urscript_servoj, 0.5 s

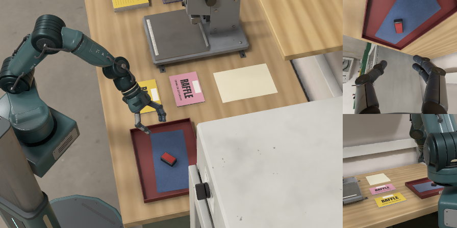R joints -55 114 30 108 -69 25 8, 286 -308 1055, -8 -63 -77, 99 -13 0, 51, tips 0 -33 122, 10 32 123, -10 32 123. Torso joints 768. Camera -536 -986 2556, 48 35 -81, 55 -84 -4
servoj([-0.9545, 1.9974, 0.5165, 1.8793, -1.2003, 0.4307, 0.1311])
rq_move(133)
set_thumb([0.000, -0.033, 0.122])
set_index([0.010, 0.032, 0.123])
set_middle([-0.010, 0.032, 0.123])
set_torso([0.768])

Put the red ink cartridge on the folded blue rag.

halt
